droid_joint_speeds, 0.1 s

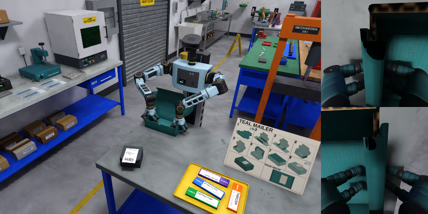R joints 78 32 -87 86 -100 85 -37, 511 -121 1, 0 1 -100, 3 -100 -1, 44, tips 19 -30 114, 19 30 114, -19 30 114, -19 -30 114. L joints 105 24 -125 88 -75 66 -32, 502 129 -1, -1 6 -100, 4 -100 -6, 7, tips 19 14 108, 19 -9 106, -19 -9 106, -19 14 109. Torso joints 628. Base. Camera 1651 610 950, -75 -42 -51, -50 86 2

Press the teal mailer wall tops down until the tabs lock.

[0.00, 0.01, 0.00, 0.02, 0.00, 0.00, 0.01, 0.60, 0.000, 0.000, 0.000, 0.000, 0.000, 0.000, 0.000, 0.000, 0.000, 0.000, 0.000, 0.000, 0.09, 0.04, 0.03, 0.06, 0.03, 0.07, 0.01, 0.73, 0.000, 0.100, 0.042, 0.000, -0.138, 0.041, 0.000, -0.138, 0.041, 0.000, 0.100, 0.022, 0.001, 0.000, 0.000, 0.00]
